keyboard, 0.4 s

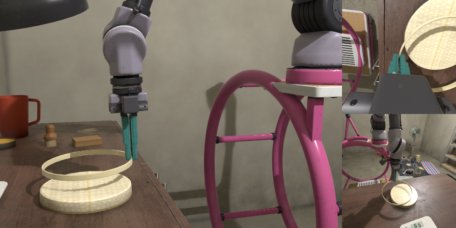R -89 204 767, 5 100 1, -96 5 -26, 2. Camera 275, 0 15 99, 100 0 0

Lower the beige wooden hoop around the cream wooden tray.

> d7 f7 s32 l1 x2
